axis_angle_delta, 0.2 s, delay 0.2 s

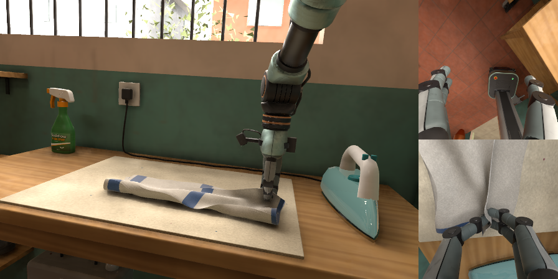R 220 -621 30, 0 0 -100, 67 -74 0, 0, tips 0 -6 143, 12 7 145, -12 6 145. L 545 237 202, 0 0 -100, 0 -100 0, 126, tips 0 75 145, 12 -74 147, -12 -74 147. Camera -226 -174 249, 83 -53 -17, -52 -85 7

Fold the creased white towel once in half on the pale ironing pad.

right position: -0.1 0.0 0.0; rotation: -1.00 0.03 0.01 0.3; gripper: 0.0; thumb: 0.0 0.6 -0.3; index: 0.0 -0.5 -0.2; middle: 0.0 -0.4 -0.2
left position: -0.1 0.0 0.0; rotation: -0.68 -0.73 0.02 0.1
